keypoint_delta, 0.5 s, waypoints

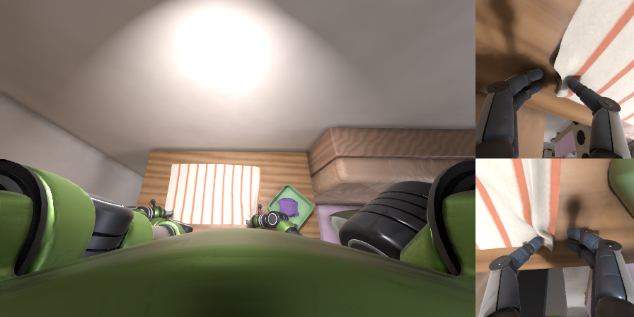R 109 1024 55, 0 100 0, 100 0 0, 37, tips 0 -28 145, 12 27 147, -12 26 147. L -418 1024 81, 3 100 -8, 93 0 37, 38, tips 0 28 146, 12 -27 146, -12 -27 147. Base. Head 0 66. Camera 1821, 0 91 41, 100 0 0

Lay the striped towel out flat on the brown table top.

R506500499483501503517501502t500491500i500505500m500510500 L495501498513500505487500494t500505500i500487501m500495500 E500500
